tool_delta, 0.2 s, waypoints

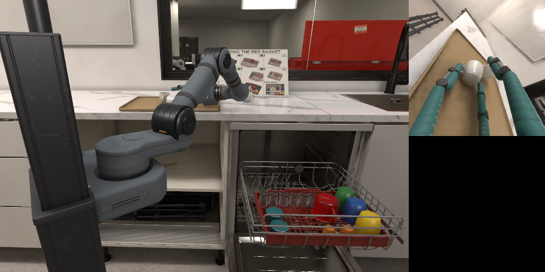R -133 208 1146, -94 15 30, -16 -99 -3, 71. Base. Camera 958, 0 33 94, 100 0 0

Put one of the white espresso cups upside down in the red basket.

R500499500500500500460 B500500500
